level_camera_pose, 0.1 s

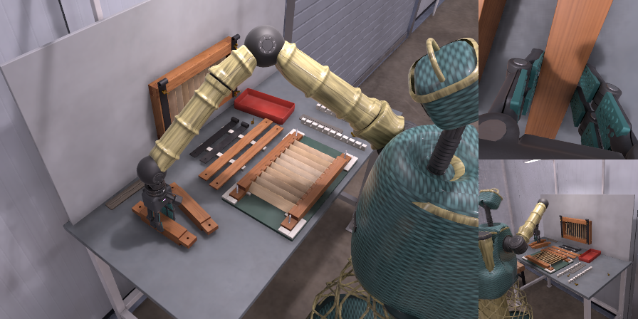R -258 1089 858, 0 100 0, -60 1 -80, 43. Base. Camera 1127, 0 69 72, 100 0 0
R435772465500600500440501420043 B500500500

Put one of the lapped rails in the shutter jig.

R436770465500600500440500420033
